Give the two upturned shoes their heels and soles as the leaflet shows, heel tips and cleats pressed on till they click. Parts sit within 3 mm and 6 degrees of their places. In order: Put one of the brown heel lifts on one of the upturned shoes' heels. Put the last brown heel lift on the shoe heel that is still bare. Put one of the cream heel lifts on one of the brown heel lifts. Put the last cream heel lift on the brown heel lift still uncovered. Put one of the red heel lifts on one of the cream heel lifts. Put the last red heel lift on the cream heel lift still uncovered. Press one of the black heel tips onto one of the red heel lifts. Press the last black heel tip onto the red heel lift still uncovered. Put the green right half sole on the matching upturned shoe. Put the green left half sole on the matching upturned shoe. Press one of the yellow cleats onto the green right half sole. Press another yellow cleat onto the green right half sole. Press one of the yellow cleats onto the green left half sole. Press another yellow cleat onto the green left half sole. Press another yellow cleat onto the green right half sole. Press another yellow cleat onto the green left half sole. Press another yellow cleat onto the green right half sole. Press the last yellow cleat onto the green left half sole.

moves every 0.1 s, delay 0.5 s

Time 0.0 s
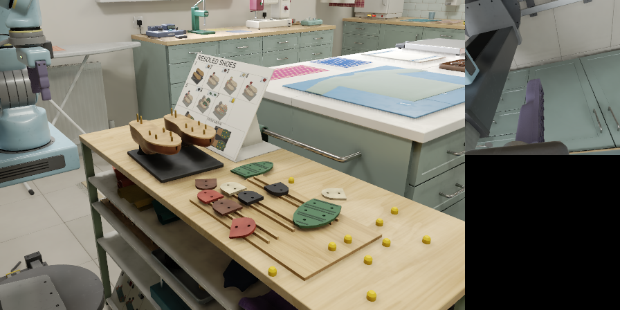C522 R395552476500600500560500420072e353466538

hold
B500498500
B500492500
B500484500
B500476500
B501469500
B501461500
B500455500
B501450500
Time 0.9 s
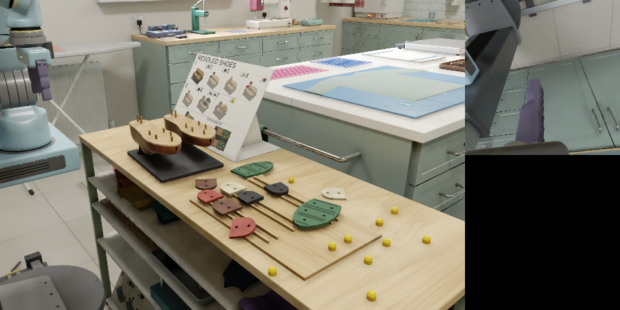C522 R397552473500600500560499420072e355466535

B501446500
B500441500
B501437499
B501434499
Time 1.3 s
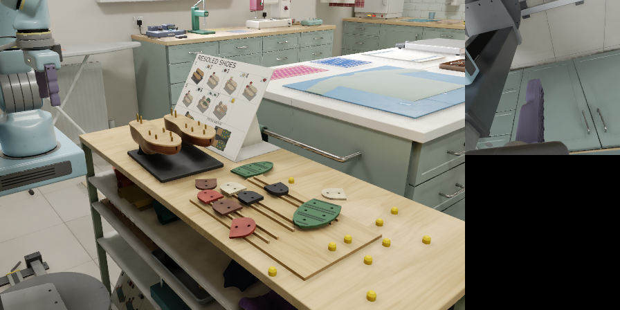C522 R407552460500600500560500420072e365466522

B501432500
B501433500
B501433500
B501435500
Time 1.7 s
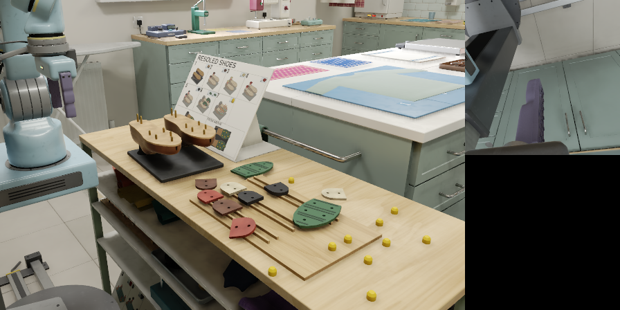C522 R422552440500600500560499420072e381466501

B501438500
B501440500
B501444500
B501448500
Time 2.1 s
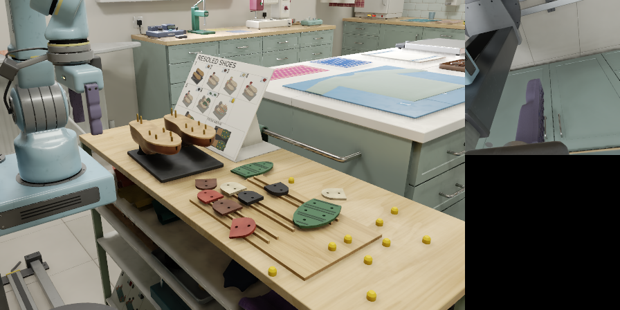C522 R441552415500600500560500420072e399466477

B500454500
B501460500
B501466499
B500474499
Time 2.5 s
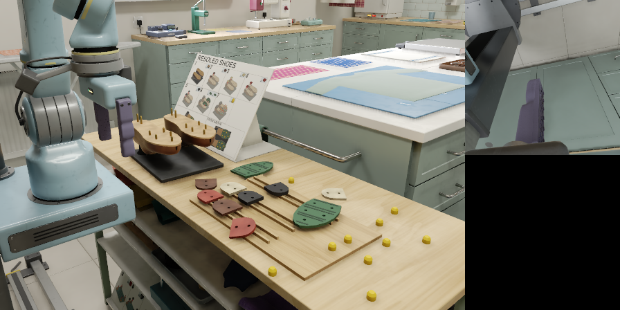C522 R457552394500600500560500420072e416466456

B500481500
B500489501
hold
hold
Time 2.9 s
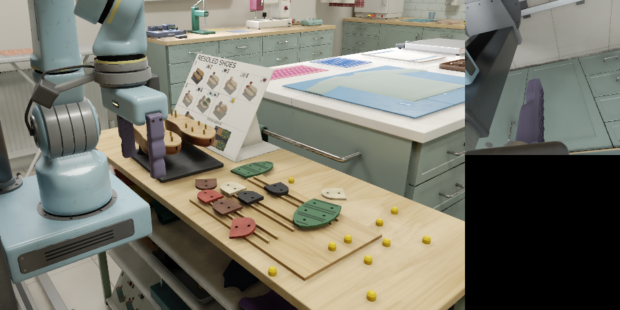C522 R469552379500600500560500420072e427466441

R502497509500501500491
R505496518500502500500
R509499532500505500500
R511505542500510500500
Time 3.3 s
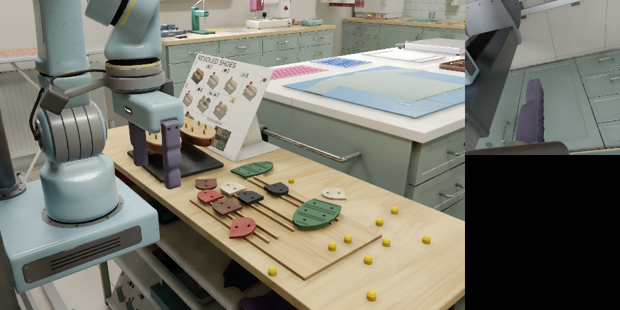C522 R472552375500600500560500420072e430466437

R512510547500516500500
R513513548500521500500
R513516548500523500500
R513519548500523500500
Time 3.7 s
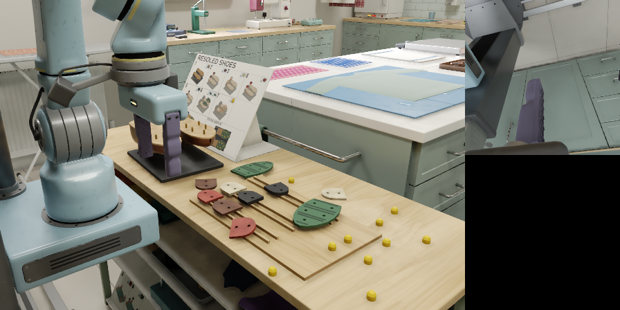C522 R474551383500600500557500418063e428465442

R513521547500523500500
R513521546500523500500
R513523547501524500500
R512524545501524500500
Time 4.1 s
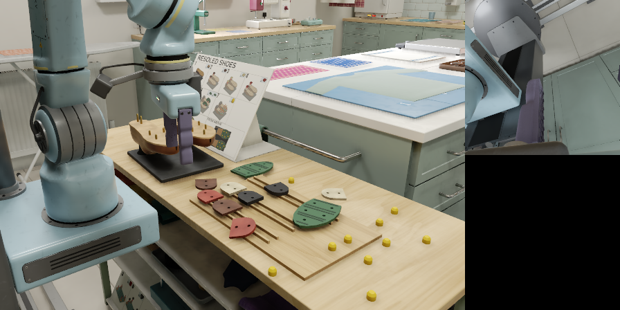C522 R480557404500600499531499405063e425464449

R511524541500522500500
R511525541500522500500
R511525539500521500500
R511525536500520500500
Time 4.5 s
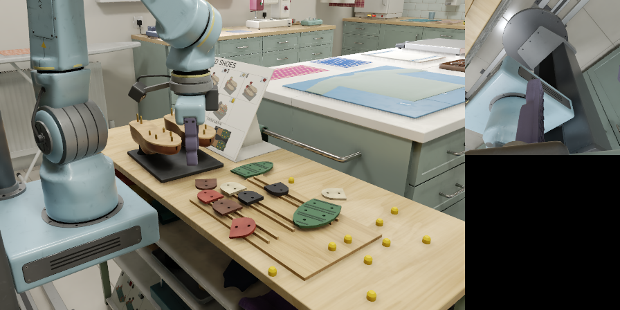C522 R486567425500600500495500400063e426465451

R510526536500521500500
R510527536500521499500
R510529535500521499500
R511533536501521500500
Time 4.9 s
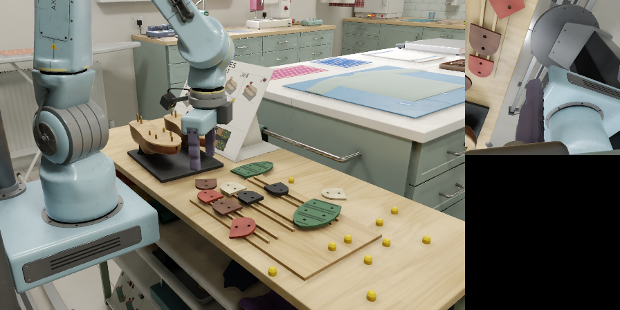C522 R490578444500600499463499407063e436466448

R511535535501519500500
R509536531500514500500
R507534526500509500500
R505526517
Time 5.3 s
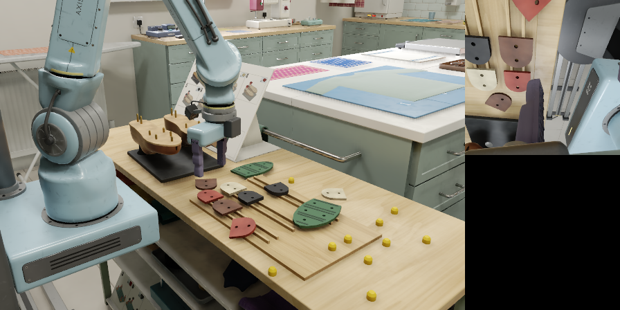C522 R495590460500600499436499423063e452470449

R503516509500501499500
R501507504
hold
hold
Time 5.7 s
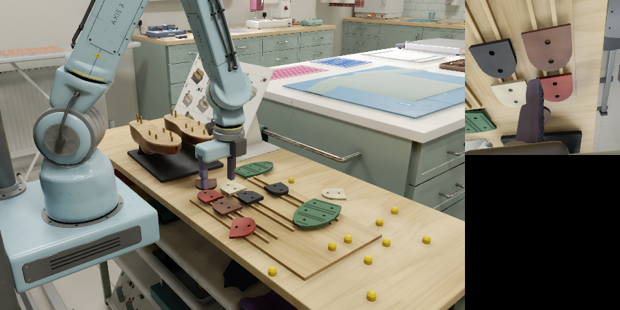C522 R499606474499600500421499439063e472479460

hold
hold
hold
R500500499
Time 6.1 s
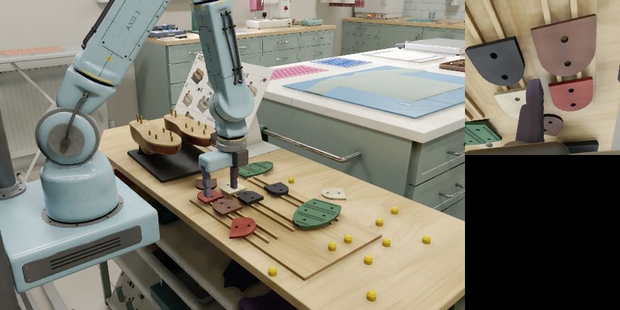C522 R500611476500600500420500439063e476482465

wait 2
R503505498
R506511497
R508513497
R506512497
R503512497
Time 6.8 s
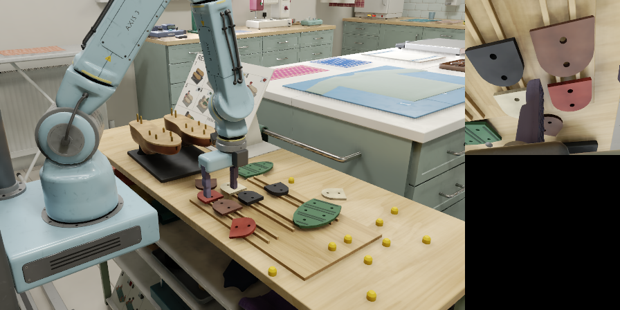C522 R500611476500600500421500439063e475482464

R501511499
R500509500
R500506501
R500504500
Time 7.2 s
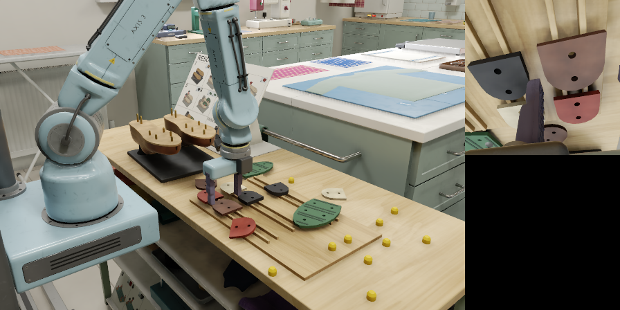C522 R502616475500600500421500439063e481486465

R500501500
hold
hold
R500500500500500500460
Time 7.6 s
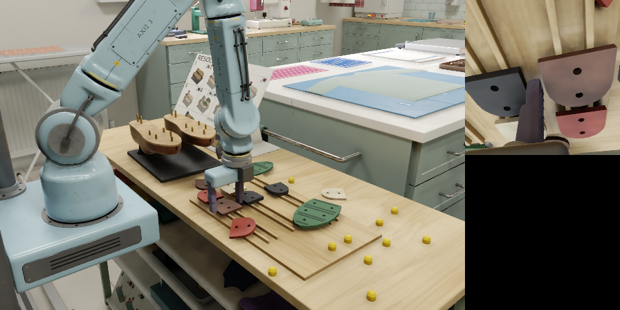C522 R503620474500600500421500439063e484489467

R500500500500500500460
R500500500500500500460
R500500500500500500490
R500499500500500500490
R500496500500500500490
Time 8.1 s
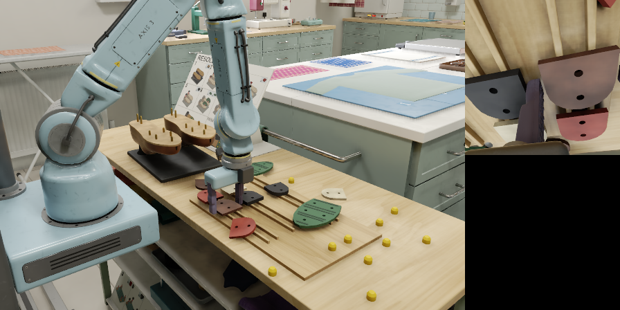C522 R503620474500600500421500439063e485489467

R500492500
R499484502
R497478504e482484488
R495479505e482485489
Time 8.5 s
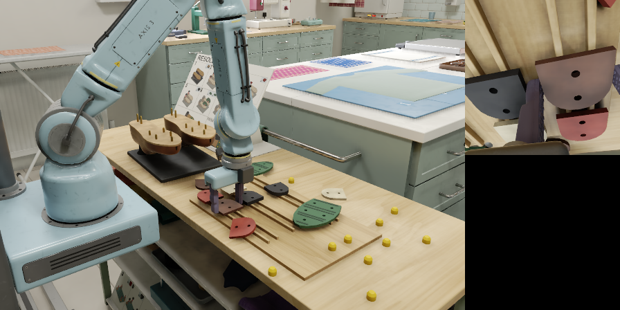C522 R503620474500600500421500439057e484489467

R496485505e486490495
R498491504e492494498
Re497498499
hold
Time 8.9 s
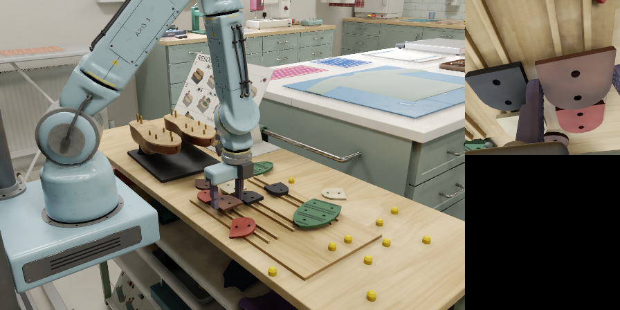C522 R502615475500600500421500439057e479484464

hold
R496494505
R492488511
R486482519
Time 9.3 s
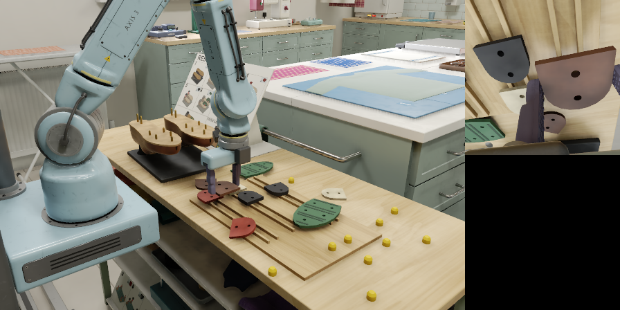C522 R501609477500600500420500439057e475481462

R480478527
R476477533500501500500
R474478536
R473480538500501501500
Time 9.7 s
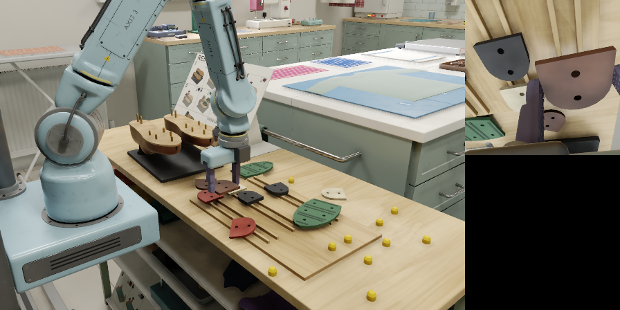C522 R500607479500600500421500439057e472479463

R472482538
R473484539500501500500
R472485540
R471486540500501500500
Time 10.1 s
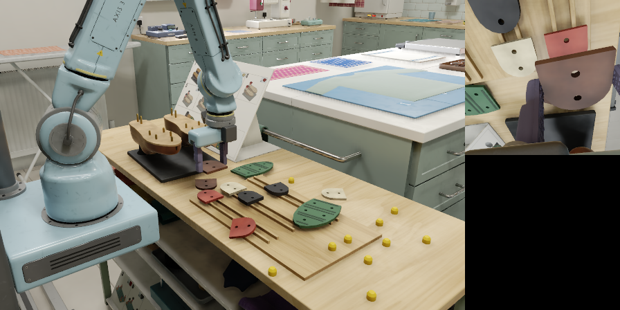C522 R491597491500600500420500440057e458473468

R472488540501502500500
R472489541
R472490541500501501500
R471492540e497504516
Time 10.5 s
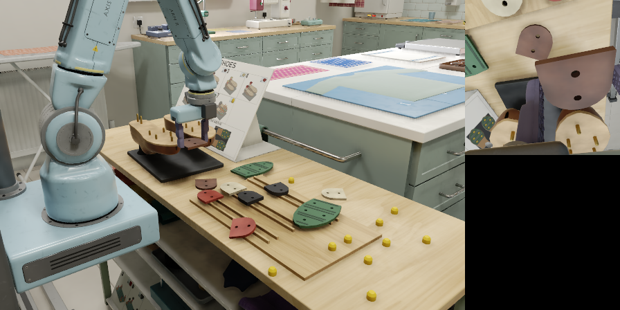C522 R478589509500600499419500441057e448470473

R471493541500501500500e497505518
R471495541e496506521
R471497541500501500500e497508524
R470500542
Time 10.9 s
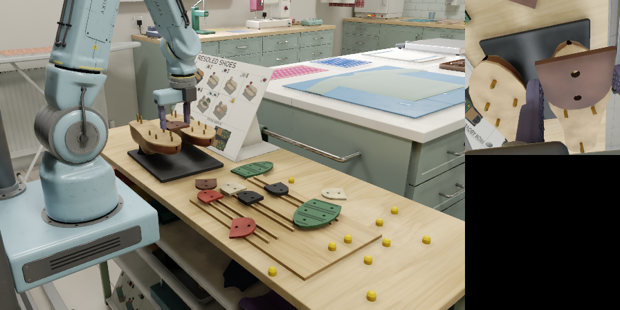C522 R465584527500600500418500443057e442470479

R471503541501501500500
R473508538501501500500
R477512533
R484512524
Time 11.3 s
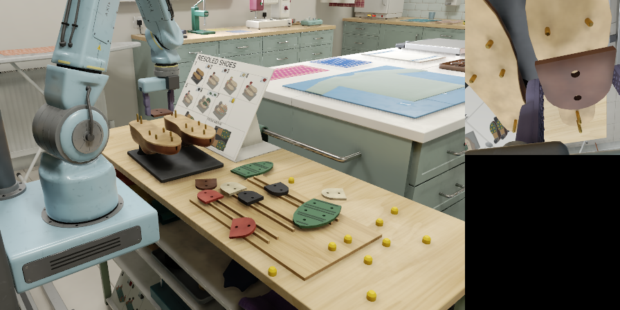C522 R452581545500600499417499445057e441473489

R490511514
R496506506
R499502502500499500500
hold
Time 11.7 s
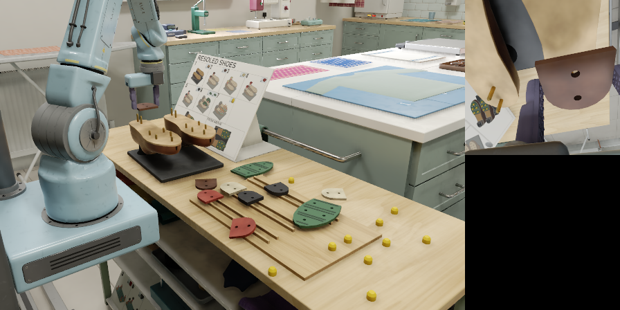C522 R440584562500600499416499446057e439479502

hold
R499503500
R497506501
R497508501500499500500
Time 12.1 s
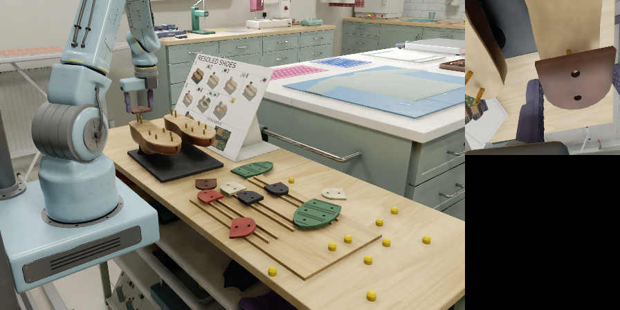C522 R436587568500600500416500446057e438482507

R499509500
R500509500
R500509500
R500509499
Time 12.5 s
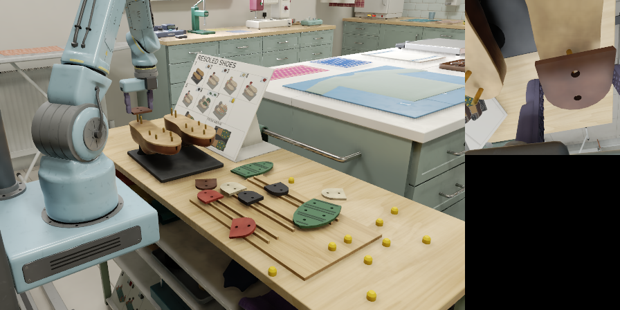C522 R435589568500600500416500445057e438482508

R500509499
R500509500500500500500
R500509500
R500506499
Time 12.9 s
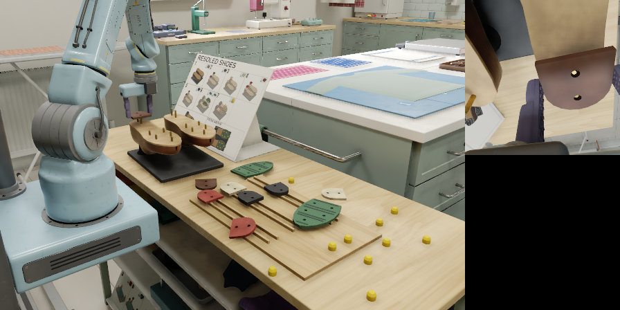C522 R435593568500600500417500445057e439484510

hold
hold
R500500500500500499515
R500500500500500499508
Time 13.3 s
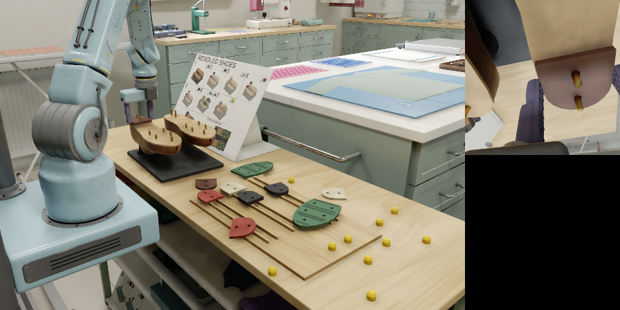C522 R435597568500600500417500445057e439486512

R500500500
hold
R501499500
R501498500
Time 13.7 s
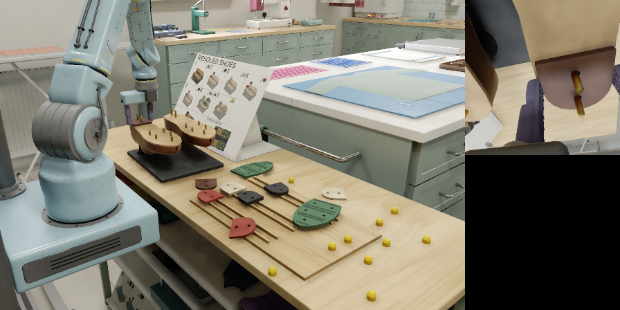C522 R435597568500600500416500445060e439486512

R502493499
R503487497e505494490
R508482489500495500500e508489482
R516479479500487500500
R519479473500479500500
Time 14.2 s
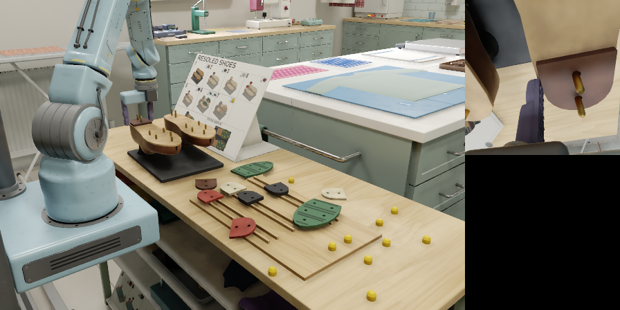C522 R435597568500600500416500445065e439485512

R518484475500472501500
R516489479499468500500
R515491480499467500500
R514492480500466500500
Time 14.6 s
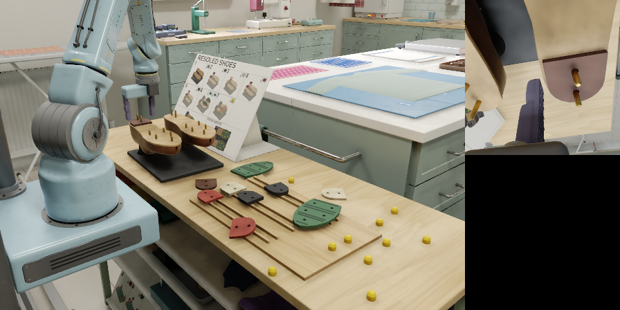C522 R439589563501600500422501437065e441481504

R515493481500467500500
R514494481499467500500
R514494480499467500500
R514495480500467500500e508496479
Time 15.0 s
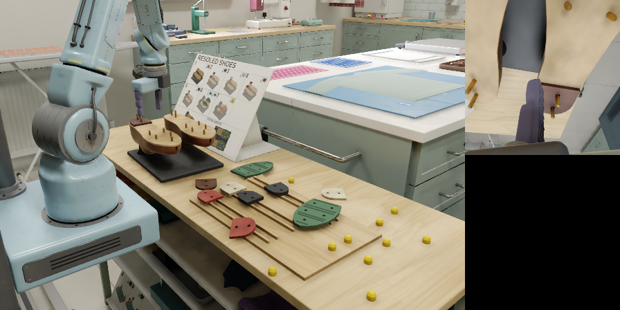C522 R446583553500600500459500409065e445476493

R514496480500466500500
R515496481500466500500
R514497480500467500500
R515499480500467500500
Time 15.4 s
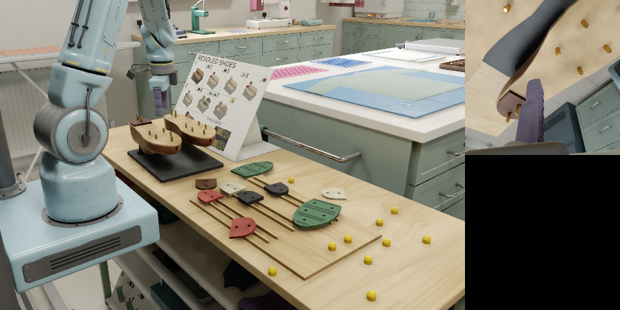C522 R453580544500600500508500400065e448473484

R515500480499466500500
R514500480499467500500
R514501480500467500500e508500482
R515503480500467500500
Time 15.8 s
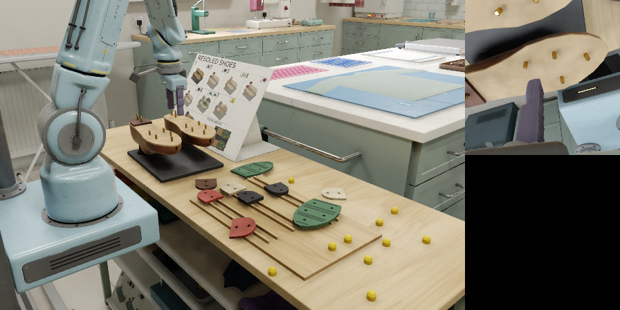C522 R459578535500600501556500417065e450472475

R515505480500467500500
R514506480500466500500
R514507481500467500500
R513509481500467501500
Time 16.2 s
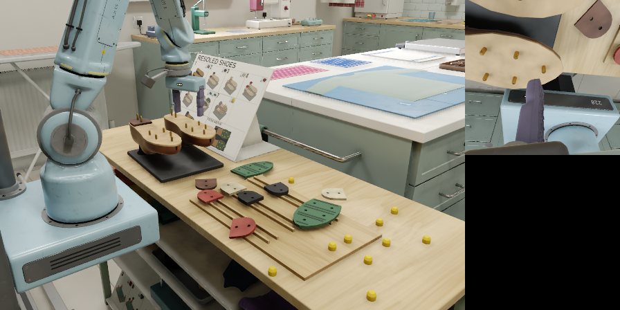C522 R466578526500600500590500456065e453471468

R512510482500467500500
R512513483500466500500e521509486
R512515484500466500500e525511486
R512517485500467500500
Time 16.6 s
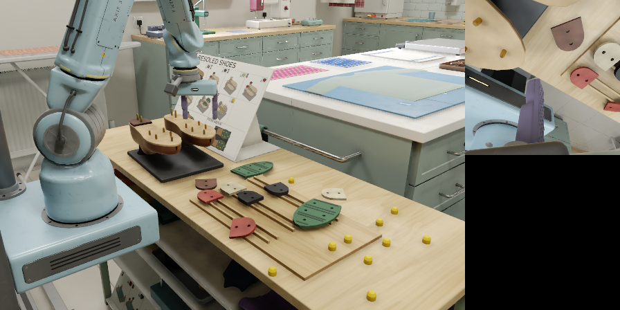C522 R473581518500600500600500507065e458472461

R510518487500467500500
R509520488500466500500
R508521489500467500500
R506522491500467500500
